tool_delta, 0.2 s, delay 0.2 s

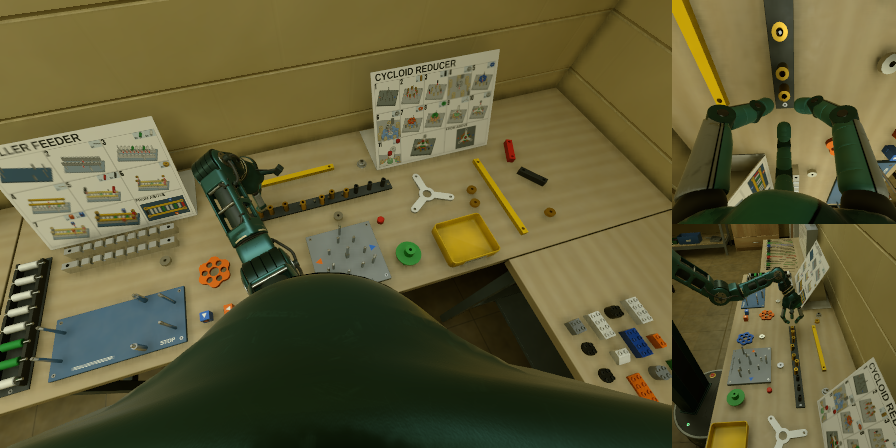R -236 711 459, -1 100 0, -29 0 -96, 29, tips 0 -23 153, 20 11 152, -19 11 152. Base. Camera 798, 0 88 48, 100 0 0

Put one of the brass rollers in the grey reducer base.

R500500506500500500501t500500500i500500500m500500500 B500500500
